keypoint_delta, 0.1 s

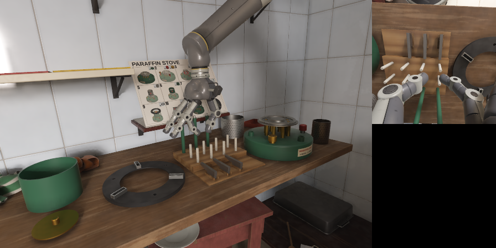R 46 202 695, 1 100 0, -88 1 -47, 22, tips 0 -24 176, 30 125 157, 0 22 178, -30 124 158. Base. Camera 355, -2 25 97, 100 6 0

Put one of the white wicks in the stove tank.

R488519500501501501494500496t500500500i500500500m500501500r500501499 B500500500
